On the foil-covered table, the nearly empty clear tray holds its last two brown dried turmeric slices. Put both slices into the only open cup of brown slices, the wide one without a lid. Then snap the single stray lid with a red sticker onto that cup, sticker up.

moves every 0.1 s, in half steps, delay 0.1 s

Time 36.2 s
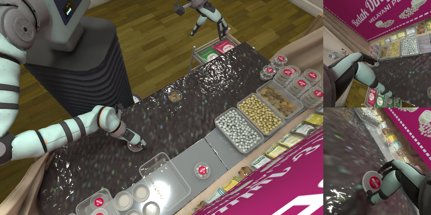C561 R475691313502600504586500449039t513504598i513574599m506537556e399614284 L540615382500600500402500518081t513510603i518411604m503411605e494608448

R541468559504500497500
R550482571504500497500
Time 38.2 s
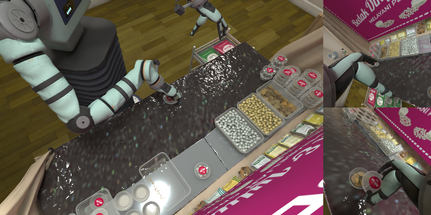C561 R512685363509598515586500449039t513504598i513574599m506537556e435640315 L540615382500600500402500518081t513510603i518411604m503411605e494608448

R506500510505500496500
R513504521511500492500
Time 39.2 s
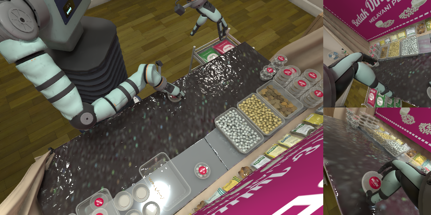C561 R517691371517595527586499449039t513504598i513574599m506537556e436642319 L540615382500600500402500518081t513510603i518411604m503411605e494608447

R499504502
R499504502
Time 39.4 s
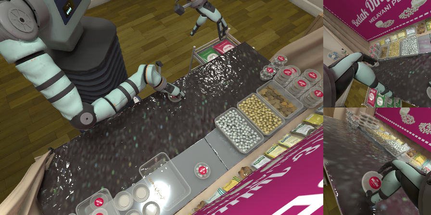C561 R517692371518595527586499449039t513504598i513574599m506537556e436642319 L540615382500600500402500519081t513510603i518411604m503411605e494608447

R499504502
hold
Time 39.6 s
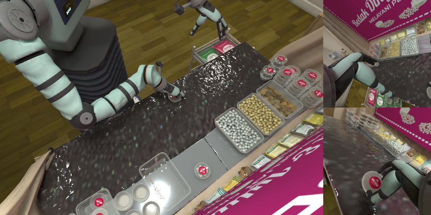C561 R517692371518595527586499449039t513504598i513574599m506537556e436642319 L540615382500600500402500519081t513510603i518411604m503411605e494608448

hold
R499502502
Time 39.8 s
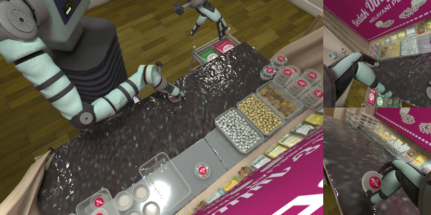C561 R517692371518595527586499449039t513504597i513575599m506537556e436642319 L540615382500600500402500519081t513510603i518411604m503411605e494608448

R499498502t500501500i500499500
Rt500500501i500500501
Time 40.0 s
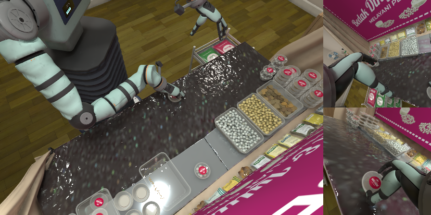C561 R517692371518595527586499449039t513504597i513574599m506537556e436642319 L540615382500600500402500519081t513510603i518411604m503411605e494608447

R499494502t500499502i500501502
R499488502t500498503i500502503e506494497
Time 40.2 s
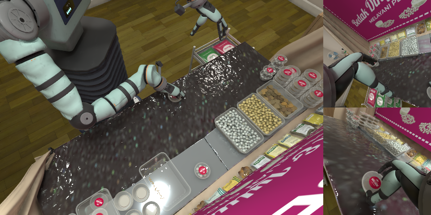C561 R517692371518595527586499449039t513504598i513574599m506537556e436642319 L540615382500600500402500518081t513510603i518411604m503411605e494608447

R499480502t500497503i500503503e509494496
R497466501497500501500t500497505i500504504m500500503e509494496
